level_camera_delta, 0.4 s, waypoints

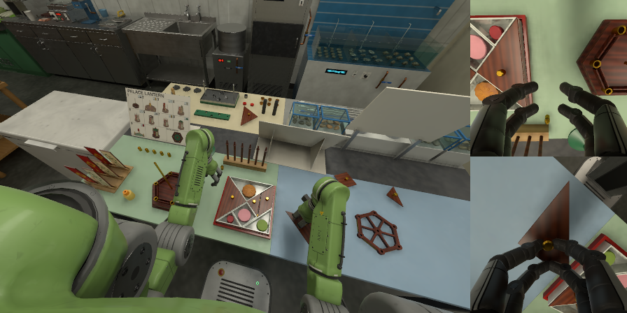R 277 700 212, 0 100 0, -91 0 -41, 9, tips 19 -13 145, 18 12 145, -18 5 145, -18 -4 145. L -118 659 376, 0 100 -1, -96 0 27, 30, tips 19 23 147, 18 -23 147, -18 -23 146, -18 23 146. Base. Camera 1658, 0 79 61, 100 0 0

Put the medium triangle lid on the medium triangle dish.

R459499501500557501491t500529483i500459470m500461468r500540467 L500500500i500500500m500500500r500500500
